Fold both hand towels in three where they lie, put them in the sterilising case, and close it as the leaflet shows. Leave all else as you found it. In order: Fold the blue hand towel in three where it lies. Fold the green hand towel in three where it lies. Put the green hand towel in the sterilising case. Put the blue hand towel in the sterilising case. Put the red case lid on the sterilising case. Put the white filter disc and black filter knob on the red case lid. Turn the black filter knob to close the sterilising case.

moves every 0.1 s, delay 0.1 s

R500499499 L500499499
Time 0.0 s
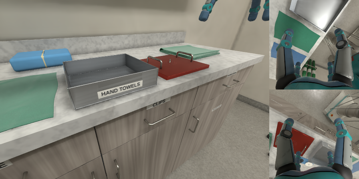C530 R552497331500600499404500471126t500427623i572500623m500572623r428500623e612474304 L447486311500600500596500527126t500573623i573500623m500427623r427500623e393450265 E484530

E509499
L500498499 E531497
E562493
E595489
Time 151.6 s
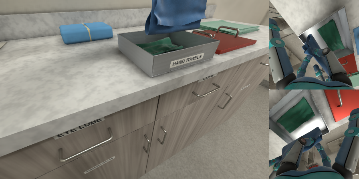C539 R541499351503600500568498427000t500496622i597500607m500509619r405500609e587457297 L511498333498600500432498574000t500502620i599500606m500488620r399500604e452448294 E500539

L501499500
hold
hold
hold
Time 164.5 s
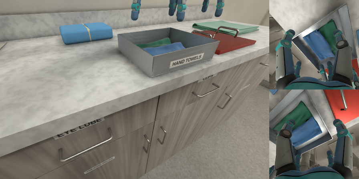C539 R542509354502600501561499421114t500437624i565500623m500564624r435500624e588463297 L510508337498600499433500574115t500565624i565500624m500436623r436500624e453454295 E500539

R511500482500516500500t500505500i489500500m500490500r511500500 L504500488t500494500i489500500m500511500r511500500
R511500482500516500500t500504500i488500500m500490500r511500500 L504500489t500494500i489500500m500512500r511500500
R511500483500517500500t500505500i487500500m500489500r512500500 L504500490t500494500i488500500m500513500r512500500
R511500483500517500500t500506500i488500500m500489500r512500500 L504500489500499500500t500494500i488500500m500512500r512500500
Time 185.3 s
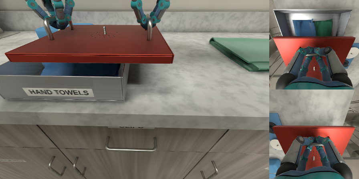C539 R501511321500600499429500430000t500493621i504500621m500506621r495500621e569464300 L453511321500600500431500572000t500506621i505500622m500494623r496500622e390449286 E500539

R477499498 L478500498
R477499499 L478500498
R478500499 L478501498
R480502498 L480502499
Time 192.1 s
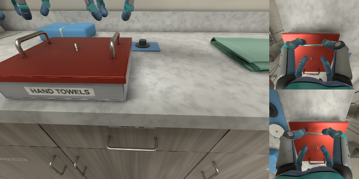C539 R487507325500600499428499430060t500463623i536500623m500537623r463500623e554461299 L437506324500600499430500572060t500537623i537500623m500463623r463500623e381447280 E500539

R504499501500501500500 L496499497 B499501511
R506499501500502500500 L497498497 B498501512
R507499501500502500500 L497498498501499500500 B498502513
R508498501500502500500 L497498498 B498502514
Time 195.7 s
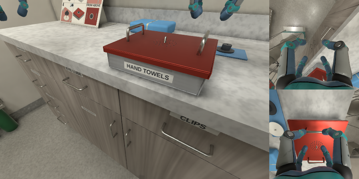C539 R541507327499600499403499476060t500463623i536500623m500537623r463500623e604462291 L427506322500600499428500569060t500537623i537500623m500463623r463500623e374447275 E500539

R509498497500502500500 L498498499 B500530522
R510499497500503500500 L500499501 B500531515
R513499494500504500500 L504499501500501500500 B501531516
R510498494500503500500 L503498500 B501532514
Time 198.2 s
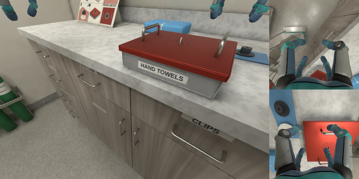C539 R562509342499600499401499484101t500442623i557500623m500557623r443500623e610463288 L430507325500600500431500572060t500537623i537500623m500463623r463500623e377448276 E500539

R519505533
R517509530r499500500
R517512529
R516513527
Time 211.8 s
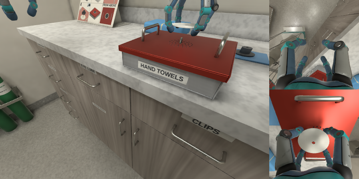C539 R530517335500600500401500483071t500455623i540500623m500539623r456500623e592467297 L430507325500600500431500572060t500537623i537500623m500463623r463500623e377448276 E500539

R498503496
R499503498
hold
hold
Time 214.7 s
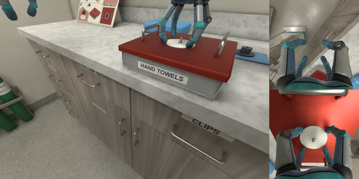C539 R529522334500600500401500483077t500454623i544500623m500544623r454500623e591470297 L430507325500600500431500572060t500537623i537500623m500463623r463500623e377448276 E500539

R503479502
R511475509
R519479516
R524486519
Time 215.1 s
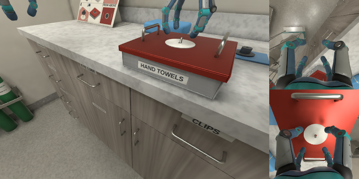C539 R533514338500600500401500483077t500454623i544500623m500544623r454500623e592465297 L430507325500600500431500572060t500537623i537500623m500463623r463500623e377448276 E500539

R525493519
R525497518
R525498518
R526498518
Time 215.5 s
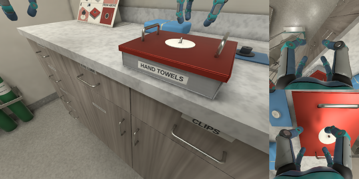C539 R543512346500600499401500483077t500454623i544500623m500544623r454500623e595464296 L430507325500600499431500572060t500537623i537500623m500463623r463500623e377448276 E500539

R526498516
R530499510
R535501505
R538503503
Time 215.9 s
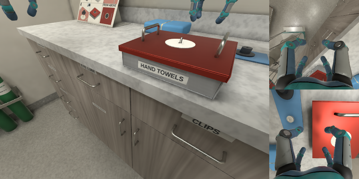C539 R558513353500600499401500483077t500454623i544500623m500544623r454500623e600464294 L430507325500600500431500572060t500537623i537500623m500463623r463500623e377448276 E500539

R537503502
R537503502
R537503501
R535505498
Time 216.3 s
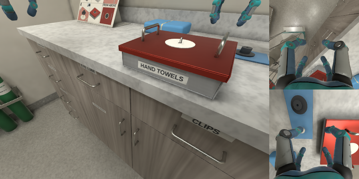C539 R572514354500600500401500483077t500454623i544500623m500544623r454500623e608465289 L430507325500600500431500572060t500537623i537500623m500463623r463500623e377448276 E500539

R532507496
R532509496
R532511496
R526515495
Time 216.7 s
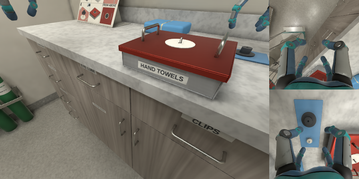C539 R588519353500600500401500483077t500454623i544500623m500544623r454500623e614467285 L430507325500600500431500572060t500537623i537500623m500463623r463500623e377448276 E500539

R518517495
R509511496
hold
hold
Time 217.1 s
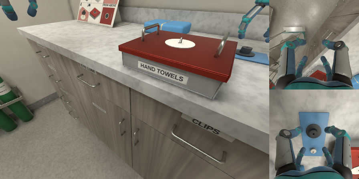C539 R593525352500600500401500483077t500454623i544500623m500544623r454500623e617469283 L430507325500600500431500572060t500537623i537500623m500463623r463500623e377448276 E500539

R500498499
hold
hold
hold
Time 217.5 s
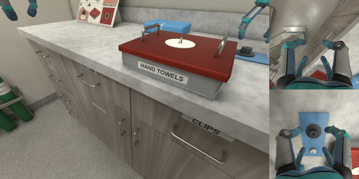C539 R593525352500600500401500483077t500454623i544500623m500544623r454500623e617469283 L430507325500600499431500572060t500537623i537500623m500463623r463500623e377448276 E500539

hold
R500497499
hold
hold
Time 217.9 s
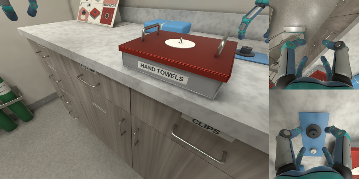C539 R593524352500600500401500483077t500454623i544500623m500544623r454500623e617469283 L430507325500600500431500572060t500537623i537500623m500463623r463500623e377448276 E500539

hold
R501509500t500509500i495500500m500495500r509500500
R502520501t500511500r511500500
R501523500t500507500m500495500
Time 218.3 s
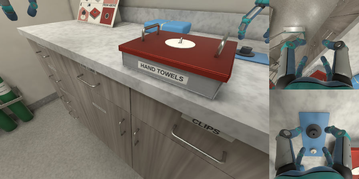C539 R594528352500600500401500483071t500458623i543500623m500543623r457500623e617471283 L430507325500600500431500572060t500537623i537500623m500463623r463500623e377448276 E500539

R501518500t500505500i495500500m500495500r505500500
R501511499i495500500m500495500r503500500
R500505499m500495500
R499502499t500504499i494500499m500494499r506500499
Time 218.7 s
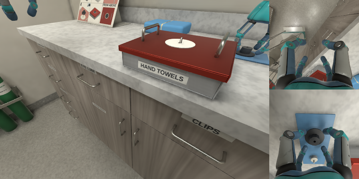C539 R594535352500600500401500483059t500465623i537500623m500537623r465500623e616474283 L430507325500600500431500572060t500537623i537500623m500463623r463500623e377448276 E500539

Rt500501500i498500500m500498500r500500501
Rt500499500
Rr498500501
Rt500499500
hold
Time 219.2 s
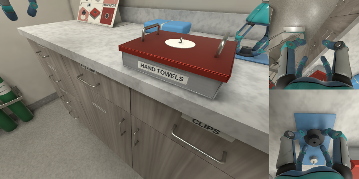C539 R594536352500600500401500483056t500465623i535500623m500534623r466500623e616474283 L430507325500600500431500572060t500537623i537500623m500463623r463500623e377448276 E500539

R500499499t500504500i496500500m500496500r505500499
Rm500495500
R500499498t500504500i496500500r505500500
Rt500504500i496500500m500495500r504500500
Rt500504500i496500500m500495500r504500500
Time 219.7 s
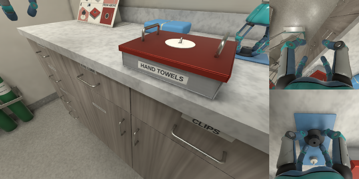C539 R594536352500600500401500483047t500469623i531500623m500530623r470500623e616475283 L430507325500600500431500572060t500537623i537500623m500463623r463500623e377448276 E500539

Rt500504500i496500500r505500500
Rt500504500i496500500m500495500r505500500
Rt500504500i496500500m500495500r504500500
Rt500504500i496500500r505500500
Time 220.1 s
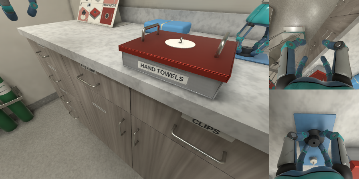C539 R594536352500600500401500483037t500474623i527500623m500525623r475500623e616475283 L430507325500600499431500572060t500537623i537500623m500463623r463500623e377448276 E500539

Rt500504500i496500500m500495500r505500500
Rt500504500i496500500m500495500
Rt500504500i496500500m500495500r505500500
Rt500504500i496500500m500495500r505500500
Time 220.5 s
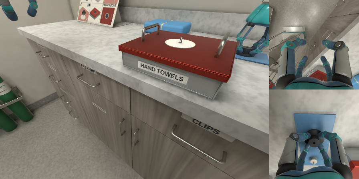C539 R594536352500600500401500483026t500480623i521500623m500520624r481500624e616475283 L430507325500600500431500572060t500537623i537500623m500463623r463500623e377448276 E500539

Rt500499500i496500500m500500499r501500500
Rt500501500i499500500m500497499r502500499
Rt500508496i490500495m500488494r512500494
Rt500515493i481500490m500479489r521500489
Rt500513494i482500491m500480490r519500490
Rm500481491
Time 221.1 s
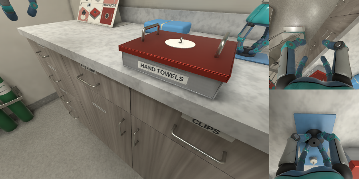C539 R594536352500600500401500483023t500481622i519500622m500518623r482500623e616475283 L430507325500600500431500572060t500537623i537500623m500463623r463500623e377448276 E500539

R500497500
R500490500
R499481499
R497470500
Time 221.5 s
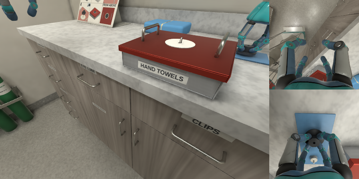C539 R594531352500600500401500483023t500481623i519500622m500518623r482500623e616473283 L430507325500600499431500572060t500537623i537500623m500463623r463500623e377448276 E500539

R493463501
R488468502
R484477502
R483481502
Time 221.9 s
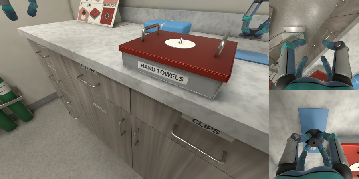C539 R589520353500600500401500483023t500481623i519500622m500518623r482500623e614467285 L430507325500600500431500572060t500537623i537500623m500463623r463500623e377448276 E500539

R481482502
R473484502
R465487503
R461489504
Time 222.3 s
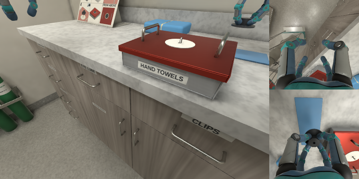C539 R577514355500600500401500483023t500481623i519500622m500518623r482500623e608465289 L430507325500600500431500572060t500537623i537500623m500463623r463500623e377448276 E500539

R461489503
R461491499
R461494495
R460496493
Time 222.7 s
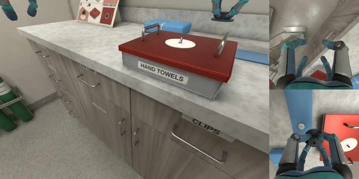C539 R558511354500600500401500483023t500481623i519500622m500518623r482500623e599464294 L430507325500600500431500572060t500537623i537500623m500463623r463500623e377448276 E500539

R461496492
R467497488
R473498484
R475499483500500501500
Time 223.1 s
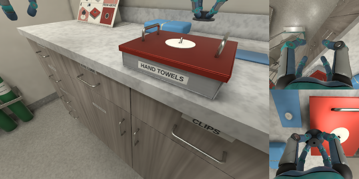C539 R544510349500600500401500483023t500481623i519500622m500518623r482500623e593463296 L430507325500600500431500572060t500537623i537500623m500463623r463500623e377448276 E500539

R475499483
R479499482
R483500482i484500492m500481490r518500491
R485500482
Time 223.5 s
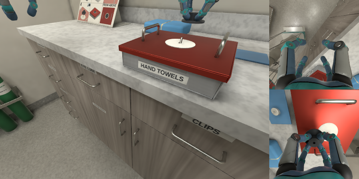C539 R536510342500600500401500483023t500481623i519500622m500518623r482500623e592464296 L430507325500600499431500572060t500537623i537500623m500463623r463500623e377448276 E500539

R485501482
R486503484
R489506486
R493507490
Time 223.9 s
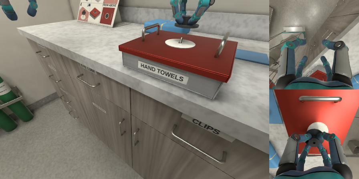C539 R530512336500600500401500483023t500481623i519500622m500518623r482500623e591465297 L430507325500600500431500572060t500537623i537500623m500463623r463500623e377448276 E500539

R497507495
R499504498
hold
hold
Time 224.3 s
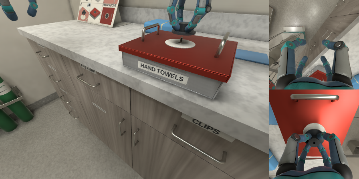C539 R529515335500600500401500483023t500481623i519500622m500518623r482500623e591466297 L430507325500600499431500572060t500537623i537500623m500463623r463500623e377448276 E500539

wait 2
R500500499
R500502499
R500503499
R500503499
R500503499
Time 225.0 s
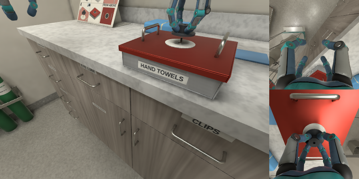C539 R529516335500600500401500483023t500481623i519500622m500518623r482500623e591467297 L430507325500600500431500572060t500537623i537500623m500463623r463500623e377448276 E500539

R500502499
R500502499
R500502498
hold
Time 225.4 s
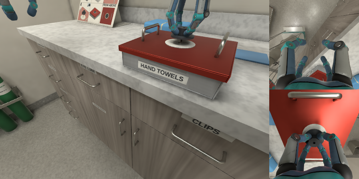C539 R529518334500600500401500483023t500481623i519500622m500518623r482500623e591468297 L430507325500600500431500572060t500537623i537500623m500463623r463500623e377448276 E500539

R500499499
Ri485500493
hold
hold
R500500499
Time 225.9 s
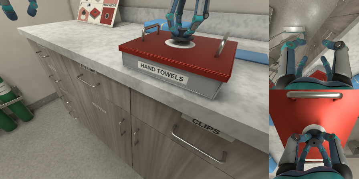C539 R529518335500600500401500483023t500481623i519500622m500518623r482500623e591468297 L430507325500600500431500572060t500537623i537500623m500463623r463500623e377448276 E500539

R500501500
R500502500
R500502499
R500502499m501480489
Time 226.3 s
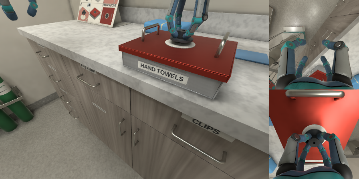C539 R529520335500600500401499483023t500481623i519500622m500518623r482500623e591469297 L430507325500600500431500572060t500537623i537500623m500463623r463500623e377448276 E500539

R500502499
R500502499
R500502499
R500501499
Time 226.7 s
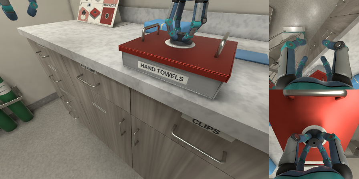C539 R529521335500600500401500483023t500481623i519500622m500518623r482500623e591469297 L430507325500600500431500572060t500537623i537500623m500463623r463500623e377448276 E500539

R500502499t500514493i482500492m501478488r520500490
Rt500516492i480500490m501476486r522500488
Rt500517491i478500488m501474484r524500486
Rm501474484
Rm501474484
Rm501474484
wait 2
R500502499
R500503499
R500504499
R500505499
R500506499
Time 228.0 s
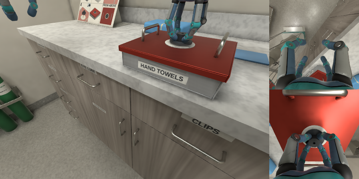C539 R529521335500600500401500483023t500481622i519500622m500518622r482500622e591470297 L430507325500600500431500572060t500537623i537500623m500463623r463500623e377448277 E500539

R500507500
hold
Ri477500487m500475486r525500486
hold
hold
R501508499
R501509499
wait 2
R501511500
R501512500
hold
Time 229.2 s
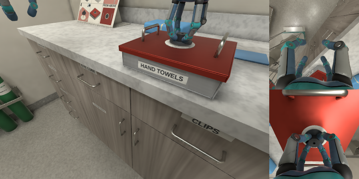C539 R529521335499600501401499483023t500481622i519500622m500518622r482500622e591470297 L430507325500600500431500572060t500537623i537500623m500463623r463500623e377448277 E500539

hold
R501508499
R501505499
R501502499
R501499499
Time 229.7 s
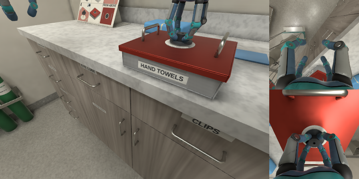C539 R529521335499600500401499483023t500482622i519500622m500518623r482500622e591469297 L430507325500600500431500572060t500537623i537500623m500463623r463500623e377448276 E500539

R500498499
R500497499
hold
R500496499t500511495i484500493m500482491r518500491
hold
Rt500512494i482500491m500480490r519500490
Rt500515493i480500489m500478488r522500488
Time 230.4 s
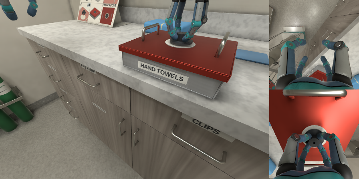C539 R529521335500600499401500483023t500481622i519500622m500518623r482500623e591469297 L430507325500600499431500572060t500537623i537500623m500463623r463500623e377448276 E500539

Rt500516492i477500487m500476486r524500486
Rt500514493i480500489m500478488r522500488
Rt500512495i484500492m500482491r518500491
hold
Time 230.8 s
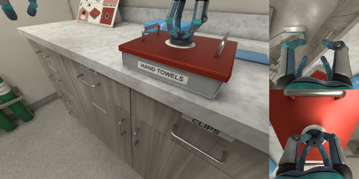C539 R529520335500600500401499483023t500481623i519500622m500518623r482500623e591469297 L430507325500600500431500572060t500537623i537500623m500463623r463500623e377448276 E500539

hold
Rt500512494
R501499499
hold
R500499499
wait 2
R500497499
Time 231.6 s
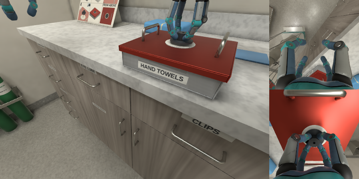C539 R529520335500600500401500483023t500481623i519500622m500518623r482500623e591469297 L430507325500600500431500572060t500537623i537500623m500463623r463500623e377448276 E500539

R500496499
R500495499
R500496499
hold
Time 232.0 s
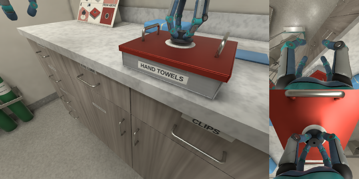C539 R529519335500600500401500483023t500481623i519500622m500518623r482500623e591468297 L430507325500600500431500572060t500537623i537500623m500463623r463500623e377448276 E500539

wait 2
R500496499
R500493499
R500492499
R500493499
